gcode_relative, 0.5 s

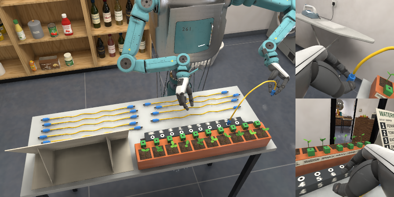R 459 -108 91, 57 28 -78, 63 -75 19, 14, tips 15 26 124, 15 67 125, 6 43 75. L 504 283 154, 60 -56 -58, -69 -73 -1, 3, tips 17 -33 124, 18 -57 125, 7 -45 62. Base. Camera 1208 -446 987, -68 12 -72, 19 98 -1

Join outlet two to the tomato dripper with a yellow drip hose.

T1 G91 G1 X-4.7 Y-27.9 Z-0.1 A-8.8 B5.7 C4.9 S14.4
T2 G91 G1 X0.0 Y0.0 Z0.0 A0.0 B0.0 C0.0 S0.0
